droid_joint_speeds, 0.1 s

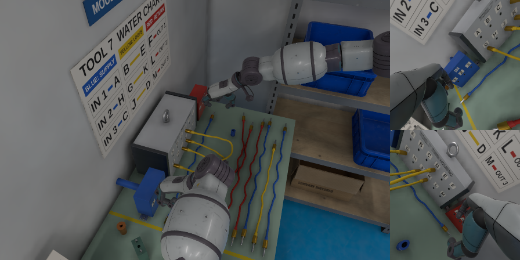R joints 80 50 -96 73 71 -30 -3, 831 -393 100, 14 -21 -97, 85 52 1, 38, tips 22 18 143, 23 98 144, 9 55 93. L joints 64 32 -80 103 22 -96 75, 656 105 100, -6 27 -96, -97 -23 0, 38, tips 22 -18 143, 22 -98 145, 9 -55 93. Torso joints 569. Base. Camera 317 415 961, 43 -53 -73, -78 -62 0

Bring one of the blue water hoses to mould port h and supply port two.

[-0.10, -0.14, 0.05, -0.28, -0.44, -0.08, 0.66, 0.68, 0.000, 0.000, 0.000, 0.000, 0.000, 0.000, 0.000, 0.000, 0.000, -0.12, 0.07, 0.08, -0.08, -0.02, 0.03, 0.18, 0.68, 0.000, 0.000, 0.000, 0.000, 0.000, 0.000, 0.000, 0.000, 0.000, 0.001, 0.000, 0.000, 0.00]
